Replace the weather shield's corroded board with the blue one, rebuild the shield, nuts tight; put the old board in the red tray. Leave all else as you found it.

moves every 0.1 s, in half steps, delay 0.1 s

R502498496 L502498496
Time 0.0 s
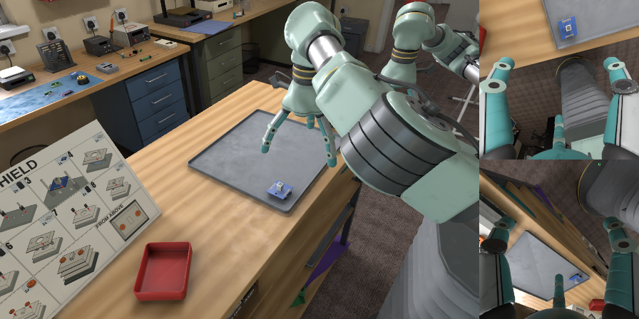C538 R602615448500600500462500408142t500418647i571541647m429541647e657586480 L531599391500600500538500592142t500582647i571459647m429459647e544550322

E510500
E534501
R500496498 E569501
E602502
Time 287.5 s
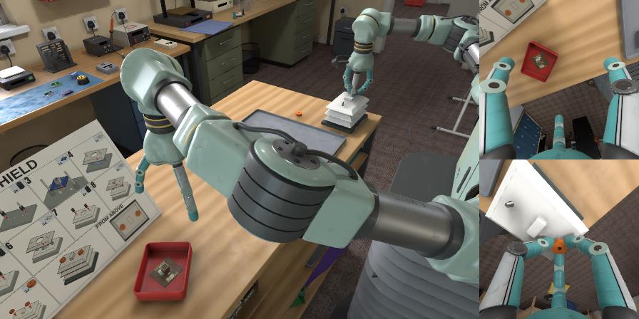C538 R602635518500600500553500585019t500482646i516509646m485509646e669581497 L466606366500600500554500584142t500582647i571459647m429459647e511557312

R504500498500646500500
R504500498500646500500
R501500498500646500500
R501500498500646500500
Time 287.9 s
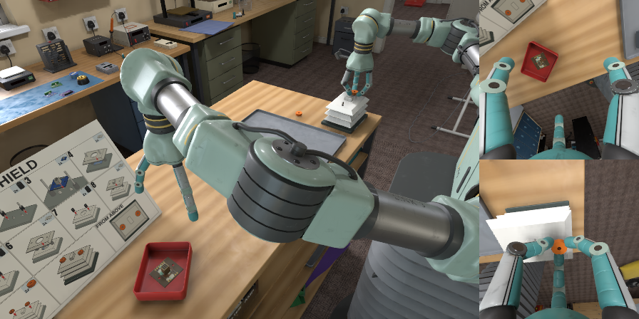C538 R602635518500600500600500502019t500482646i515509646m484509646e669584497 L466606366500600500554500584142t500582647i571459647m429459647e511557312

R501500498500646500500
R503500497500646500500
R503500497500646500500
R503500497500646500500
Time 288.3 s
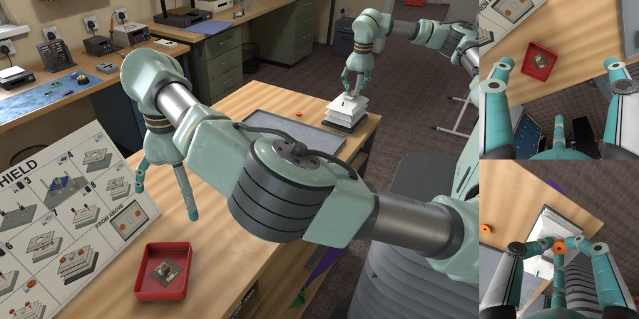C538 R602635518500600500564500424019t500482646i515509646m484508646e669586498 L466606366500600500554500584142t500582647i571459647m429459647e511557312

R504500498500646500500
R504500498500646500500
R501500498500646500500e490506502
R501500498498646499500
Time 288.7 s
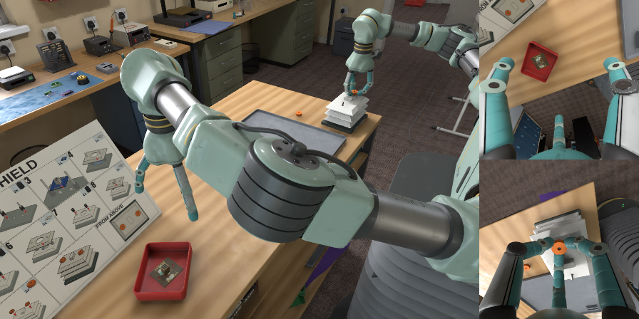C538 R602635518500600500481500402019t500482646i515509646m484509646e669588498 L466606366500600500554500584142t500582647i571459647m429459647e511557312

R501498498498646499500
R501498498500646500500
R501498498500644500500
R503498497500644500500
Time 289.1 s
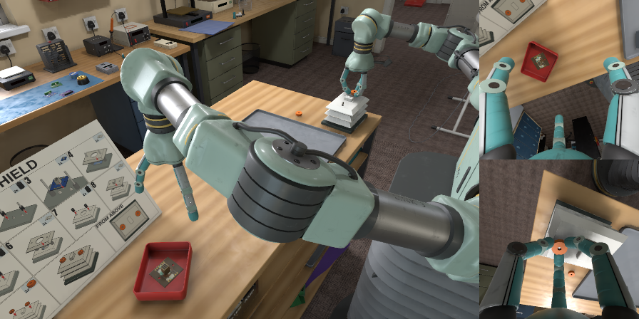C538 R602635518500600500418500443020t500482646i515509646m484509646e668589498 L466606366500600500554500584142t500582647i571459647m429459647e511557312

R503498497500644500500
R501498496500646500500
R501498496500638500500
R501498496500596500500
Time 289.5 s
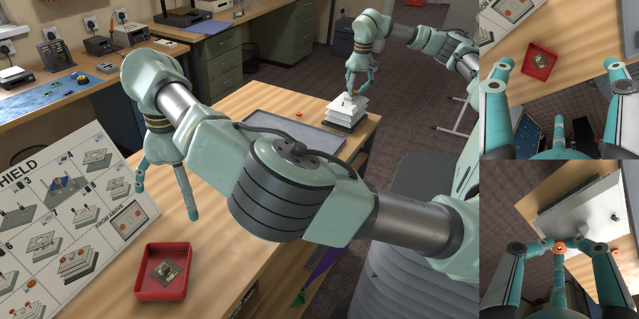C538 R602635518500600500404500528020t500482646i515509646m484509646e668592498 L466606366500600500554500584142t500582647i571459647m429459647e511557312

R500498497500548500500
hold
hold
hold
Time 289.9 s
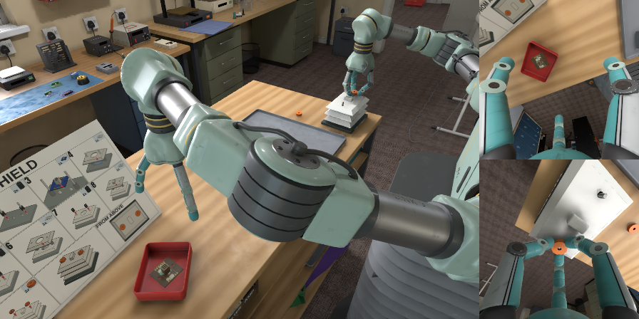C538 R602635518500600500417500556020t500482646i515509646m484509646e667593498 L466606366500600500554500584142t500582647i571459647m429459647e511557312

R503498497500484500500t500504498i494496497m505498498
R503498497500464500500t500501500i499500500m501500500
R503498497500426500500t500498500i501501500m499501500
R500498497500392500500t500497500i502501500m498502500
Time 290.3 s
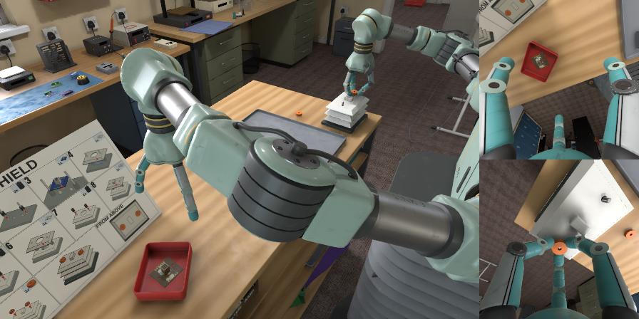C538 R602635518500600500411500545021t500482646i516511646m483509647e667593498 L466606366500600500554500584142t500582647i571459647m429459647e511557312

R500498497500368500500t500496500i504501500m497502500
R501496498500360500500t500496500m498502500
R501496498500358500500i503501500m497502500
R501496498500358500500t500498500i502501500
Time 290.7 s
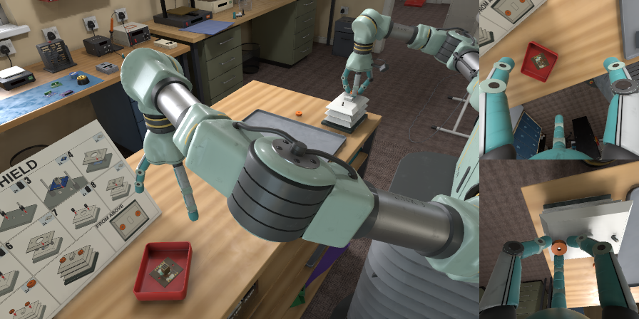C538 R602635518500600500405500469029t500478646i519512646m480511647e668591498 L466606366500600500554500584142t500582647i571459647m429459647e511557312

R500496497500358500500
R500496497500358500500t500499501i501500500
R500496497500360500500t500499501i501500500
R500498497502360501500
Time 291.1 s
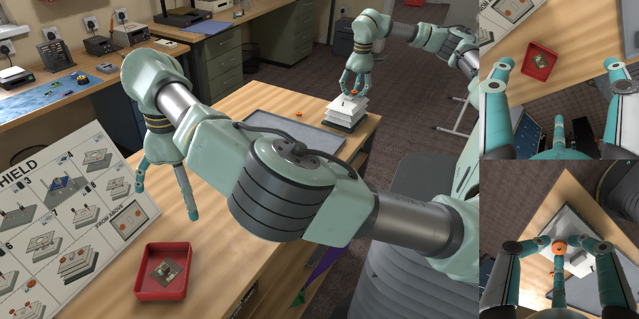C538 R602635518500600500462500407032t500476646i521512646m479512647e668589498 L466606366500600500554500584142t500582647i571459647m429459647e511557312

R503498497500360500500
R503496497500358500500
R503496497500358500500
R500496497499358502500e496482499
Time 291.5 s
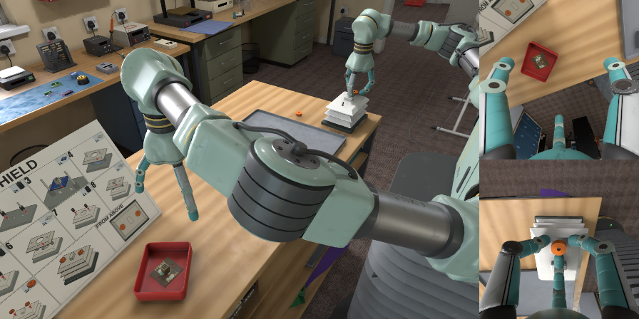C538 R602635518500600500546500411033t500475647i521512646m479512647e669587498 L466606366500600500554500584142t500582647i571459647m429459647e511557312

R501496498500358500500
R501494498500360500500
R500494497500360500500
R500496497500360500500
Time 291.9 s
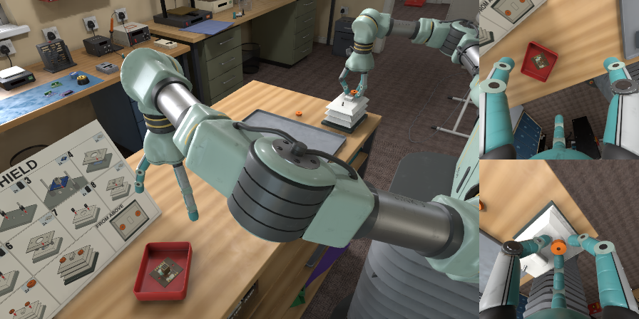C538 R602635518500600500599500488033t500475647i521512646m479512647e669584497 L466606366500600500554500584142t500582647i571459647m429459647e511557312

R500498497500358500500
R501496498500358500500
R501496498500358500500
R501496498499358502500
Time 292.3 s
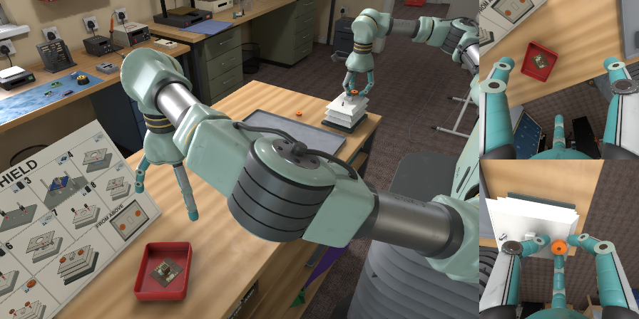C538 R602635518500600500574500568033t500475647i521512646m479512647e669582497 L466606366500600500554500584142t500582647i571459647m429459647e511557312

R503496497500360500500
R503496497500360500500
R501496496500360500500
R500498497500366500500
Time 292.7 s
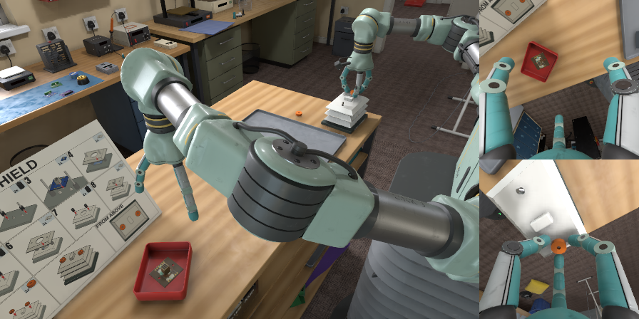C538 R602635518500600500507500600033t500475647i521512646m479512647e669581497 L466606366500600500554500584142t500582647i571459647m429459647e511557312

R500496497500406500500
R501498498500452500500
hold
hold
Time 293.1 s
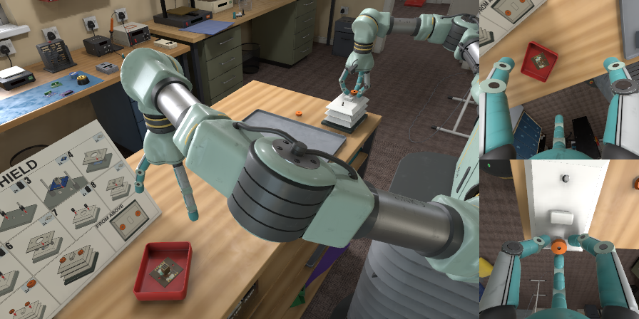C538 R602635518500600500456500590033t500475647i521512646m479512647e669580497 L466606366500600500554500584142t500582647i571459647m429459647e511557312

hold
R501496496500502500500t500506500i496498500m505498500
R500496497500504500500
R501496498500506500500t500506500i496498500m505497500
R501496498500506500500t500506500i496498500m505497500
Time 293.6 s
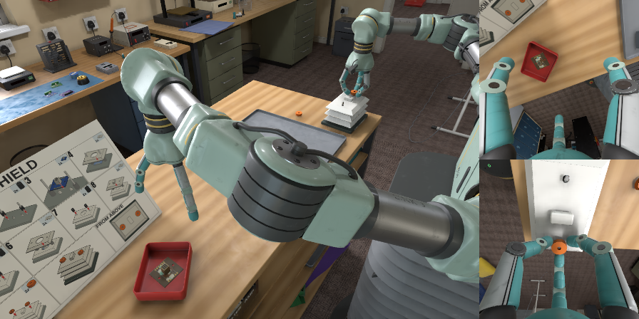C538 R602635518500600500457500590025t500480647i519511646m482511647e669580497 L466606366500600500554500584142t500582647i571459647m429459647e511557312

R503496497500508500500t500501499i496498500m505497500
R500496497500518500500i496497500m500500499
R500498497500556500500t500505498i497498499m504497498
R500498497500598500500t500510497i492495496m509493495e494498500
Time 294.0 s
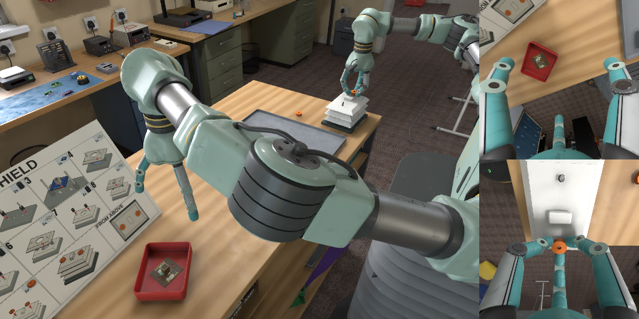C538 R602635518500600500470500595022t500481647i516509647m484510647e669580497 L466606366500600500554500584142t500582647i571459647m429459647e511557312

R501498496502630501500t500511496i491496495m511492494
R501498496502640501500
R500496497500644500500t500511495i490495494m512492493
R501496498500644500500t500511495i488493494m513491493
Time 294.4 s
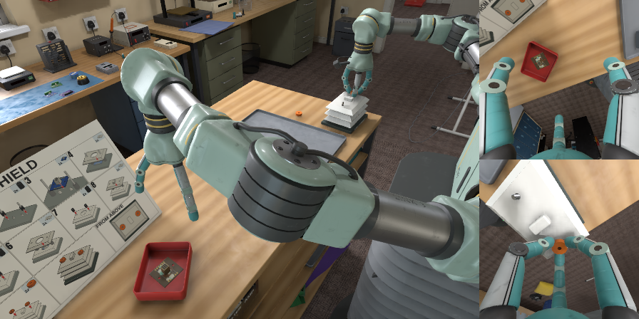C538 R602635518500600500549500587020t500483647i516509646m485510647e669581497 L466606366500600500554500584142t500582647i571459647m429459647e511557312

R501496498500644500500t500512495i487492493m514490492
R501496498500642500500
R500496500500642500500i487493493
R500496500500644500500
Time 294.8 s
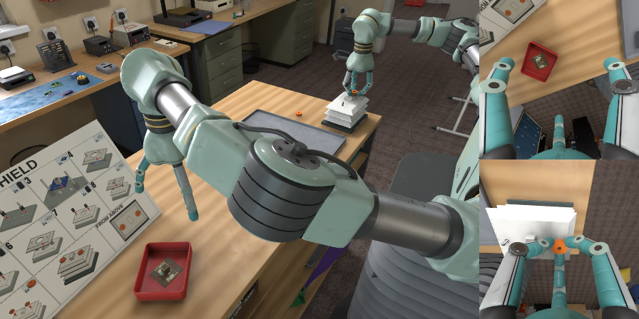C538 R602635518500600500596500529019t500483647i516509646m485510647e669583497 L466606366500600500554500584142t500582647i571459647m429459647e511557312

R501498498501644498500
R501498498501644498500
R501496498500642500500
R501496498500644500500
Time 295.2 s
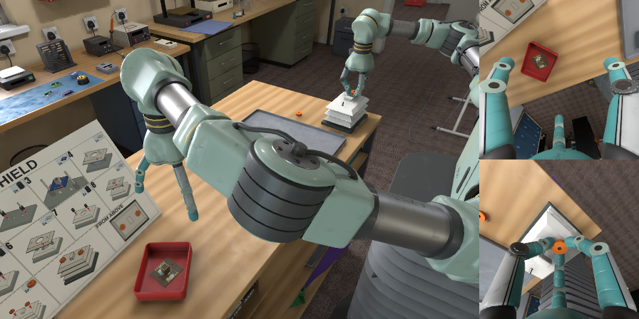C538 R601635518500600500584500445019t500483647i516509646m485509647e669585498 L466606366500600500554500584142t500582647i571459647m429459647e511557312

R501496498500644500500
R501496498500644500500
R503496497500642500500
R503496497500642500500
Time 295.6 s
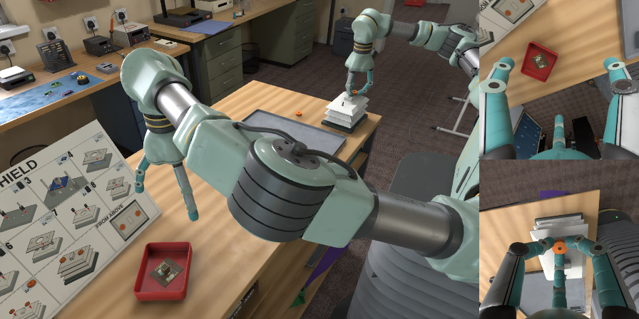C538 R601635518500600500500500400019t500483647i516509646m485509647e669588498 L466606366500600500554500584142t500582647i571459647m429459647e511557312

R501496496500642500500e490506502
R501496496500644500500
R501496496500644500500
R501496496500644500500
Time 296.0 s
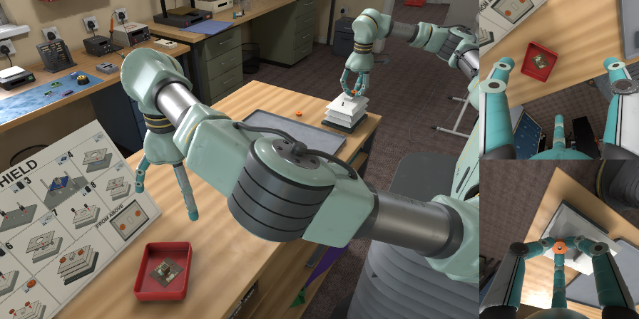C538 R602635519500600500431500428019t500483647i516509646m485509647e668589498 L466606366500600500554500584142t500582647i571459647m429459647e511557312

R501496496500642500500
R501496496500642500500i486493493
R500496497500642500500
R500496497500636500500
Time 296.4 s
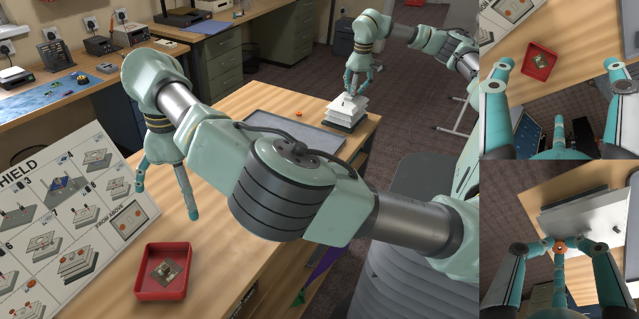C538 R602635518500600500400500506019t500483647i516509646m485509647e668591498 L466606366500600500554500584142t500582647i571459647m429459647e511557312

R500496497500596500500
hold
hold
R500496497t500511495i487494493m513492493
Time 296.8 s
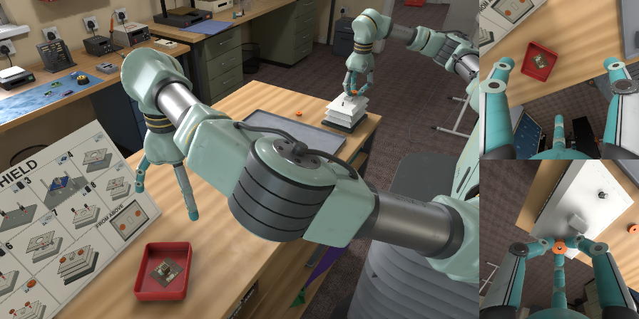C538 R602635518501600500417501556019t500483647i516509646m485509647e667593498 L466606366500600500554500584142t500582647i571459647m429459647e511557312

Rt500512495i486493493m514491493
R500496497502498501500t500509496i489495494m511493494
R500496497502484501500t500503499i496498499m504498499
R500496497500464500500t500499500i501500500m499500500
R500496497500426500500t500498500i502501500m498501500
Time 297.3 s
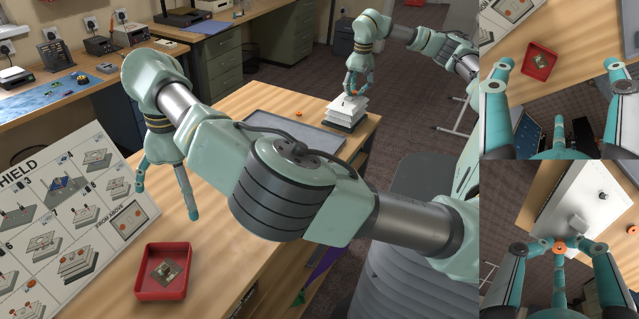C538 R602635518500600500413500549021t500482647i516510647m483509647e667593498 L466606366500600500554500584142t500582647i571459647m429459647e511557312

R500496497500392500500t500497500i503501500m498502500
R501498496500368500500t500496500i504502500m497503500
R501498496500360500500t500494499i505503500m496503499
R500498497500358500500t500495499i503501500
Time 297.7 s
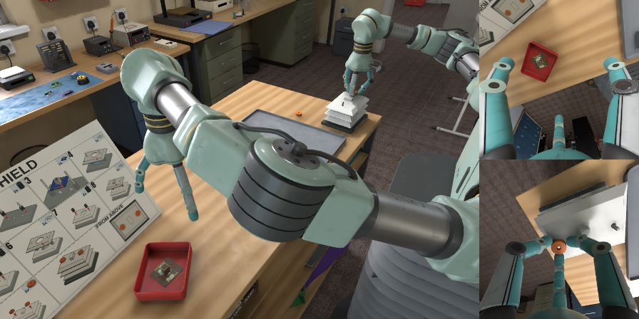C538 R602635518500600500401500490028t500478647i519511647m481511647e668592498 L466606366500600500554500584142t500582647i571459647m429459647e511557312

R501496498500360500500t500498499m498501500
R501496498500360500500
R503498497500360500500
R500498497500358500500
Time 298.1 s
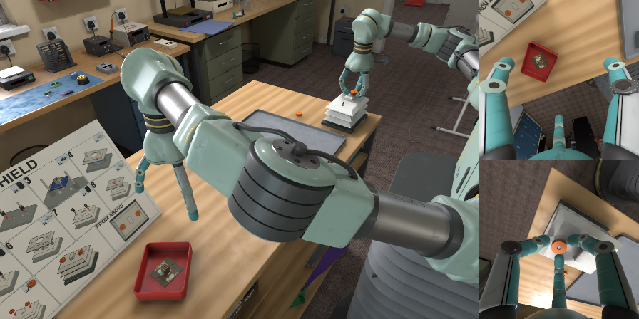C538 R601635518500600500452500412034t500475646i522512646m478513647e668589498 L466606366500600500554500584142t500582647i571459647m429459647e511557312

R500496497500358500500
R500496497500358500500
R501496498500358500500e498482499
R503498497500360500500
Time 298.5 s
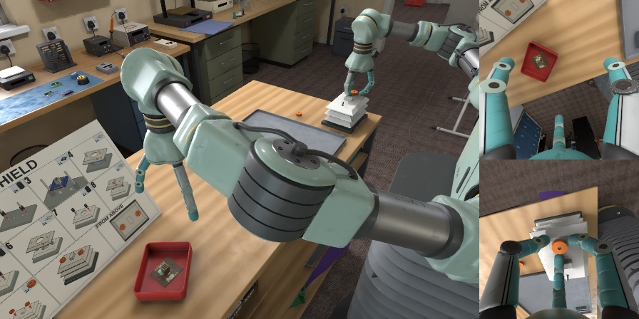C538 R601635518500600500536500407033t500475646i522512646m479512647e668587498 L466606366500600500554500584142t500582647i571459647m429459647e511557312

R503498497500360500500
R501498496500360500500
R501496498500358500500
R501496498500358500500
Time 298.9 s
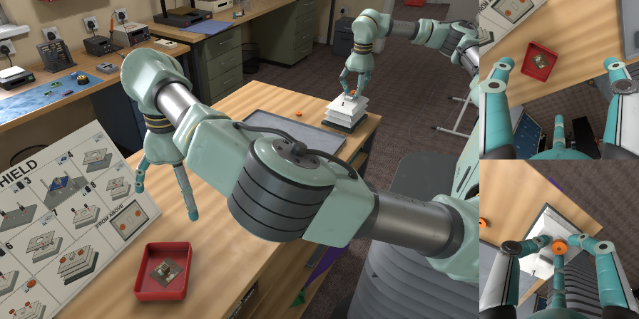C538 R602635518500600500590499457034t500475646i522512646m479512647e669585498 L466606366500600500554500584142t500582647i571459647m429459647e510556312

R501496498502358501500
R501496498499358502500
R503494497499360502500
R501496498500360500500
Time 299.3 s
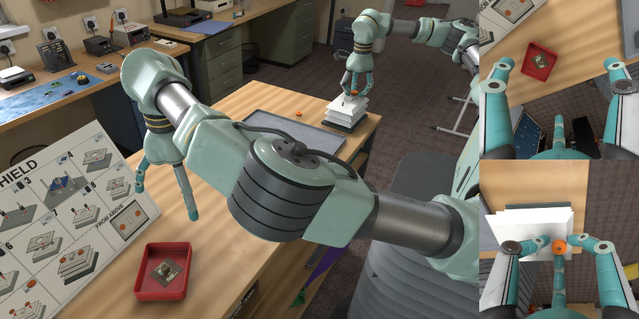C538 R602635518500600500586500550034t500475646i522512646m479512647e669583497 L466606366500600500554500584142t500582647i571459647m429459647e510556312

R500496497502360501500
R500498497500358500500
R500496497500358500500
R500496497500358500500
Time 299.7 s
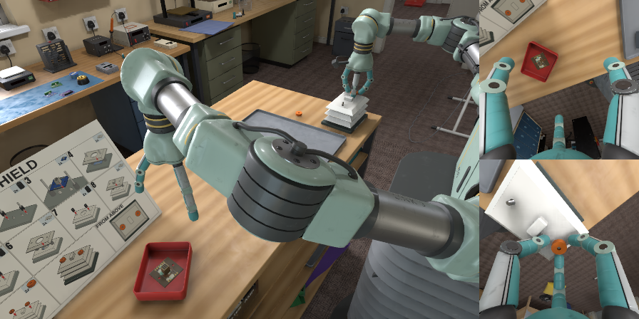C538 R602635518500600500518500598034t500475646i522512646m479512647e669581497 L466606366500600500554500584142t500582647i571459647m429459647e510556312

R500496497500366500500e494482498
R503498497500406500500
hold
hold
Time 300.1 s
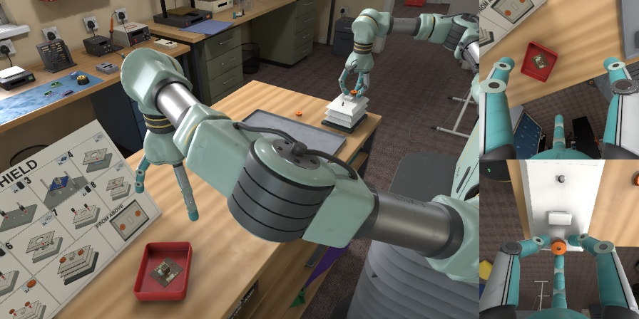C538 R602635518500600500457500590034t500475646i522512646m479512647e669579497 L466606366500600500554500584142t500582647i571459647m429459647e511557312

hold
hold
R500496497500502500500t500504500i496498500m505497500
R500496497500504500500
R500496497500506500500t500504500i496498500m505497500
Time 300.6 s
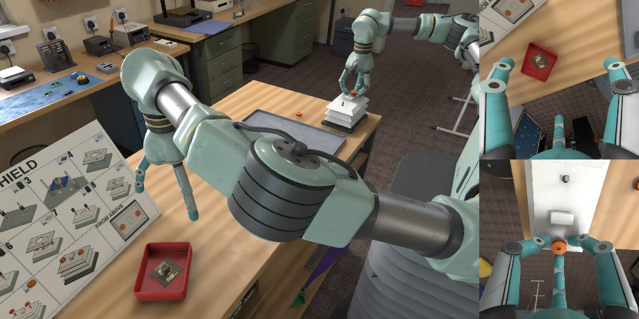C538 R602635518500600500457500590030t500477646i520511647m480511647e669579497 L466606366500600500554500584142t500582647i571459647m429459647e511557312

R503496497500506500500t500504500i496498500m505497499
R503496497500508500500t500504500i496498500m501499499
R501496498500516500500t500504500i496498500
R500496497500556500500t500501499i497499498m504497498
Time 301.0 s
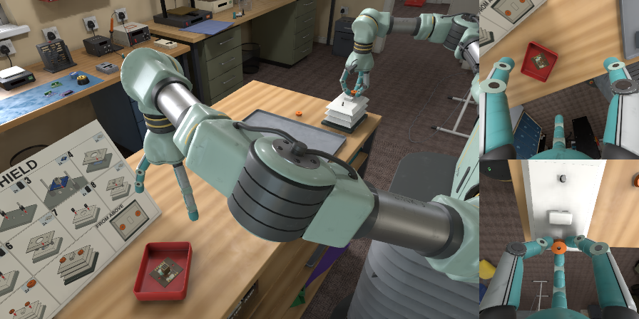C538 R602635518500600499462500593022t500481647i517509647m483510647e669579497 L466606366500600500554500584142t500582647i571459647m429459647e511557312

R500498497500598500500t500505498i493496496m509494496
R500498497501630498500t500507497i490495495m512493495
R501496496501640498500t500508496m512492494
R500496497500644500500t500508496i489495495m512492494
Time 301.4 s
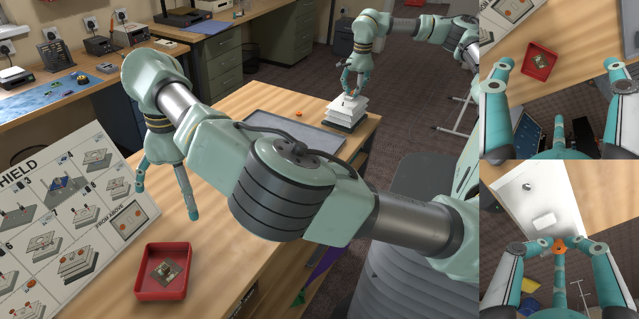C538 R602635518500600500518500598020t500481646i515509646m485510646e669580497 L466606366500600500554500584142t500582647i571459647m429459647e511557312

R500496497502644501500t500509496i488494494m513491493
R500496497502644501500t500509496m513490493
R500496497501642498500i488493494
R500496497500642500500
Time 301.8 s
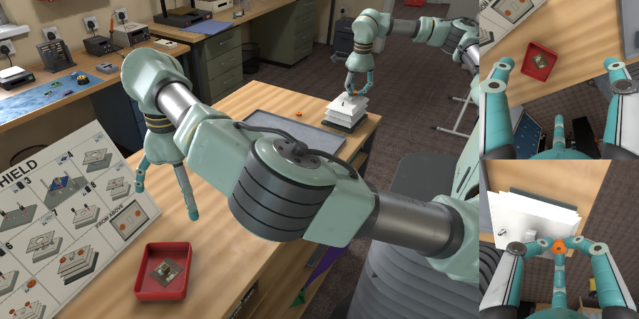C538 R602635518500600500587500549019t500482646i515509646m485510646e669583497 L466606366500600500554500584142t500582647i571459647m429459647e511557312

R500496497500642500500
R500496497502644501500
R500496497502644501500
R500496497500644500500e493504502
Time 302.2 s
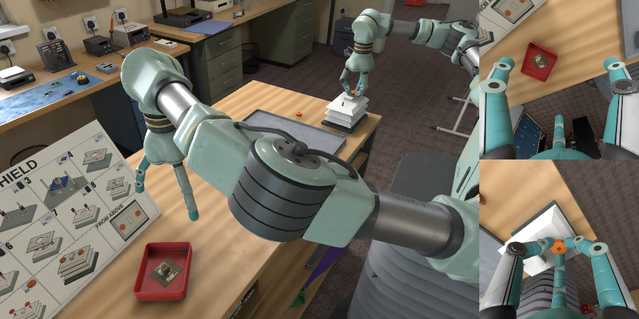C538 R602635518500600500593500465019t500482646i515509646m485510646e669585498 L466606366500600500554500584142t500582647i571459647m429459647e511557312

R500496497500642500500
R498496499500642500500
R498498499501644498500m512489493
R500498500501644498500
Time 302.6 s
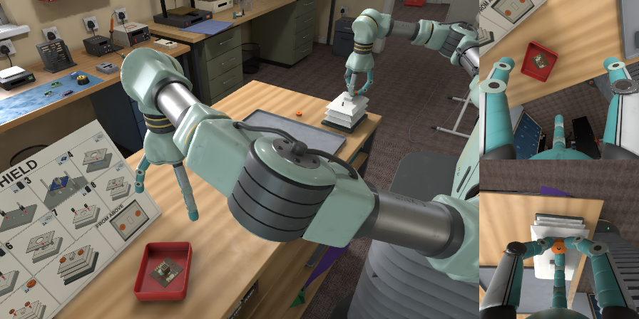C538 R602635518500600500533500406019t500482646i515509646m485510646e669586498 L466606366500600500554500584142t500582647i571459647m429459647e510556312

R501496498500644500500
R501496498500642500500
R501496498500642500500
R501498498501644498500
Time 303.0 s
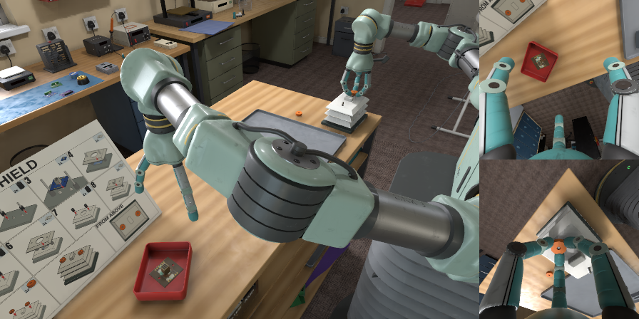C538 R601635518500600499448499414019t500482646i515509646m485509646e668588498 L466606366500600500554500584142t500582647i571459647m429459647e510556312

R501498498501644498500
R501498498500644500500
R501498498500642500500
R503498497500642500500
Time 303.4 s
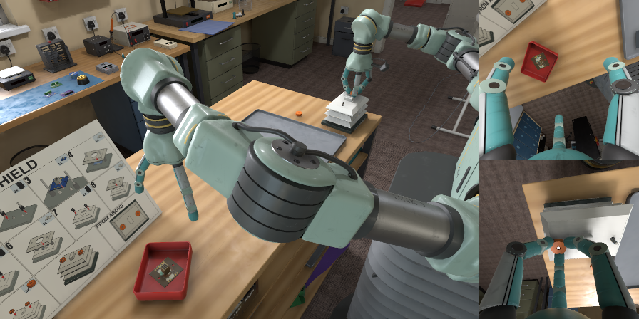C538 R601635518500600500401500485019t500481646i515508646m485509646e668591498 L466606366500600500554500584142t500582647i571459647m429459647e510556312

R503496497500636500500
R503496497500596500500
hold
Rt500508496i490495495m510490494
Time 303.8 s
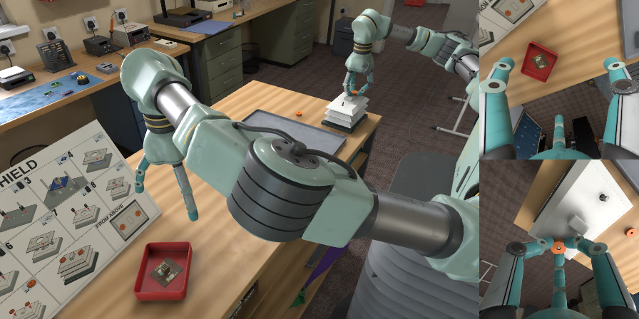C538 R602635518500600500417500555019t500482646i515509646m485509646e667594498 L466606366500600500554500584142t500582647i571459647m429459647e511556312

Rt500507497i492495496m508491495
Rt500508496i490494495m510490494
R501496496500498500500t500507497i492495496m508492495
R501496496500484500500t500502499i497498499m503497499
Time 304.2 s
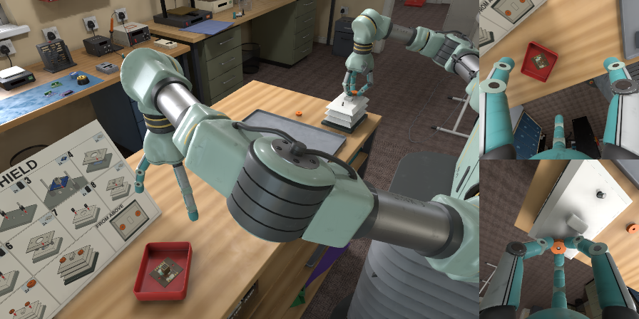C538 R602635518500600500417500556020t500481646i515509646m485509646e667594498 L466606366500600500554500584142t500582647i571459647m429459647e511556312

R503496497500464500500t500499500i501500500m500501500
R503496497500426500500t500498500i502501500m499501500
R503498497500392500500t500497500i503501500m498502500
R501498496500368500500t500496500i504501500m497502500
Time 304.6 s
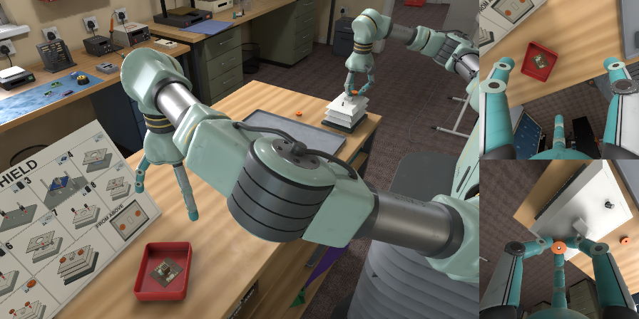C538 R602635518500600500402500522024t500479646i517511647m483510647e667593498 L466606366500600500554500584142t500582647i571459647m429459647e511556312

R501498496502360501500t500498500m497502500
R500496497502358501500t500498500i503502500m497502500
R501496498500358500500i502501500
R501496498500358500500m498501500e498480499
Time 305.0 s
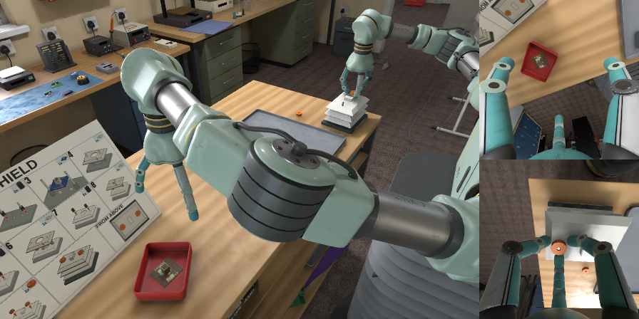C538 R602635518500600500414500449031t500476646i520512647m480512647e668591498 L466606366500600500554500584142t500582647i571459647m429459647e510556312

R501496498500358500500
R501496498500360500500t500499501i501500500
R500496497500360500500
R500496497500360500500
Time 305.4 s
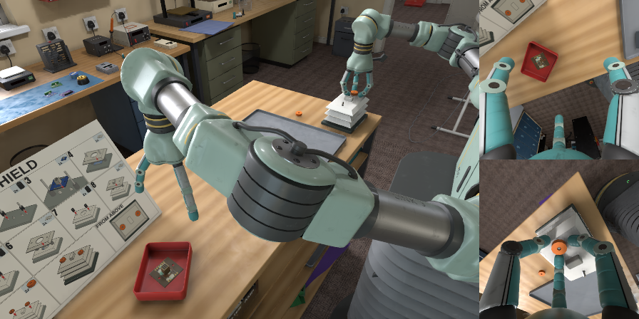C538 R602635518500600500493500400034t500475647i521512647m478513647e668587498 L466606366500600500554500584142t500582647i571459647m429459647e510556312

R500496497502358501500
R501498498502358501500
R503498497500358500500
R503498497500358500500
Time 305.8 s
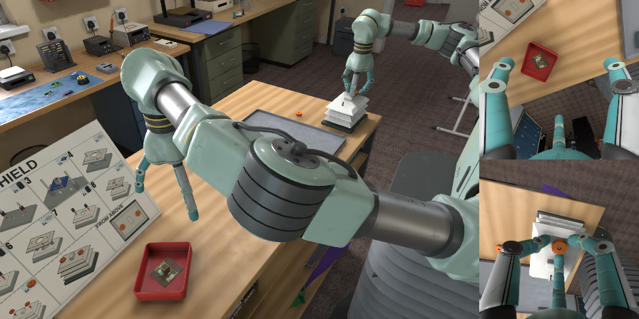C538 R602635518500600500564500423034t500475647i522512647m479512647e669586498 L466606366500600500554500584142t500582647i571459647m429459647e510556312

R500496497500358500500
R501496496500360500500
R500496497500360500500
R500496497500360500500
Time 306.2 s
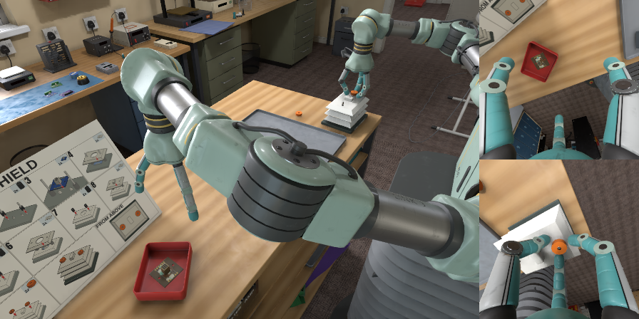C538 R602635518500600500600500509034t500475647i522512647m478512647e669584497 L466606366500600500554500584142t500582647i571459647m429459647e510556312

R500496497500358500500
R501496498500358500500
R501496498500358500500
R503496497500360500500e497482497
